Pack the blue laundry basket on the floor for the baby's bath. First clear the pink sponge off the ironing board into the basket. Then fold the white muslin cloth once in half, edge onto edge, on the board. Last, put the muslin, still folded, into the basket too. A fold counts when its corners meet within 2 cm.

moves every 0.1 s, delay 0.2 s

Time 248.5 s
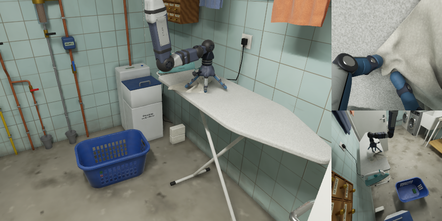C528 R558642584500600500513500599019t500483647i614500630m500518647r386500629e500591553

Rt500505500m500494500
Rt500506500m500494500
Rt500506500m500494500
Rt500506499m500494499
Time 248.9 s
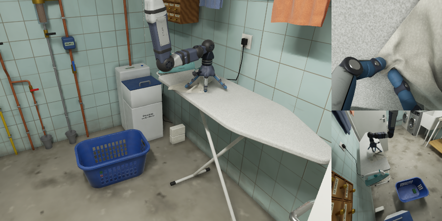C528 R558642584500600500513500599007t500489647i614500630m500512647r386500629e500591553

Rt500506499m500493499
Rt500503498m500496498
Rt500507496i499500500m500491495r502500502
Rt500510495i496500504m500486493r506500505
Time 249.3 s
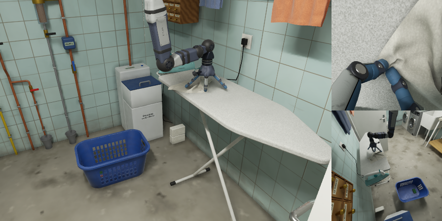C528 R558641585501600500513500599000t500492648i614500630m500508648r386500629e500591553

Ri493500506
Rt500510495i493500505r506500505
Ri493500505m500487493r506500505
Ri495500504r507500505
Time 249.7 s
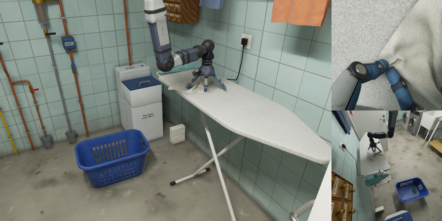C528 R558641585501600500513500599000t500493648i607500636m500508648r391500634e500591553

Ri494500504r507500505
R499501499
R495490497502500496500i497500502r505500503
R490477495504501492500i498500501
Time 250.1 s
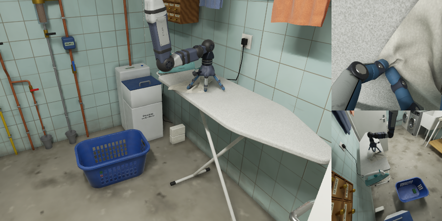C528 R558641584500600500513500599000t500493648i601500640m500508648r398500639e500591553

R485471494506502491500
R482470494506505491500r503500502
R476470494506509492500i498500501r503500502
R471471495507513494500i497500501
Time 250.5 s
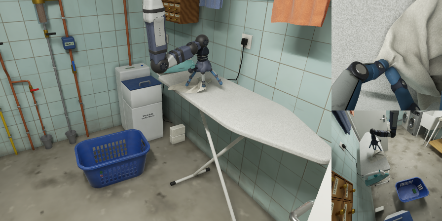C528 R553630582513599507517491598000t500493648i597500642m500508648r403500642e489592548

R468476499508515498500r501500500
R466482505507516501500i497500501r499500499
R467491511506516504500i496500502r500500499
R470499515506516505500i496500502r502500501
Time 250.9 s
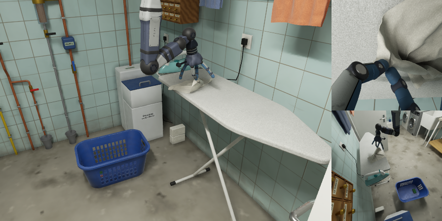C528 R542621582520597513533481592000t500493648i594500643m500508648r405500643e480591542

R473506517505516506500r504500502
R475511518504516507500r504500502
R479516517502513508500
R484519515500510508500i499500500
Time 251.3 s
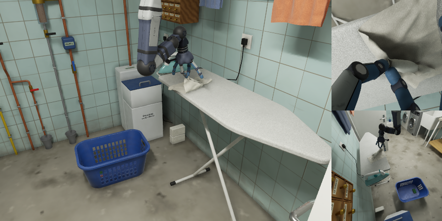C528 R528622589516597516558478578000t500493648i591500645m500508648r408500644e477590535

R488521515498508507500r502500500
R490523514495507507500
R491524514492507508500r501500500
R492522513490507508500
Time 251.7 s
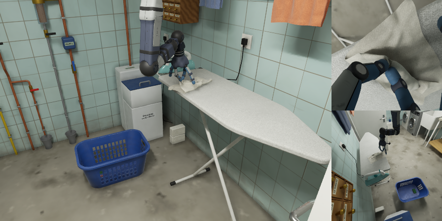C528 R522629594509599512569485571000t500493648i589500645m500508648r410500645e480591535

R495514508493504505500
hold
R500501499500500501500
hold
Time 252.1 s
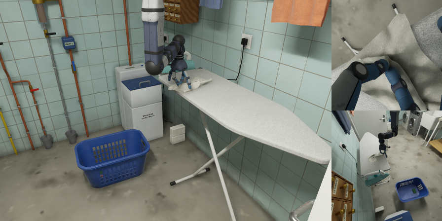C528 R519637598501600500575499566000t500493648i589500645m500508648r411500645e487592542

hold
hold
R500499500r499500500
R500498500501500500500t500504496i507500497m500494495r493500497
Rt500493498i514500492m500506498r486500492
